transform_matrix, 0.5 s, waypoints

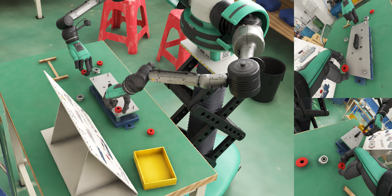R 502 -217 41, 0 0 -100, -24 97 0, 17, tips 13 29 124, 24 60 126, 7 64 125, -10 43 56, -22 42 51. L 502 117 82, 0 0 -100, -57 82 0, 36, tips 15 -21 125, 23 -73 126, 6 -72 125, -10 -40 66, -22 -39 59. Base. Camera 997 1160 1053, -40 -67 -62, -88 48 5
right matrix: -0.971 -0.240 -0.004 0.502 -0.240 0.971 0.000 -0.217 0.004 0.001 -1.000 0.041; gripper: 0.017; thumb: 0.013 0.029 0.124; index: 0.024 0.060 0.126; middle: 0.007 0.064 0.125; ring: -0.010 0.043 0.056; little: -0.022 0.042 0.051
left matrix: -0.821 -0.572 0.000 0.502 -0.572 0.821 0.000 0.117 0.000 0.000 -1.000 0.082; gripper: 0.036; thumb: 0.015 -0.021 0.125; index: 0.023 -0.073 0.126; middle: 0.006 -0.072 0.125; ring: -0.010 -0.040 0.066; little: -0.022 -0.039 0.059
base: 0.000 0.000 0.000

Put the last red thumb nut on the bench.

right matrix: -0.996 -0.089 -0.003 0.502 -0.089 0.996 0.002 -0.217 0.003 0.002 -1.000 0.018; gripper: 0.003; thumb: 0.017 0.047 0.119; index: 0.022 0.052 0.123; middle: 0.006 0.054 0.121
left matrix: -0.821 -0.572 0.000 0.501 -0.572 0.821 0.001 0.117 0.000 0.000 -1.000 0.083; middle: 0.007 -0.072 0.125; little: -0.021 -0.039 0.059
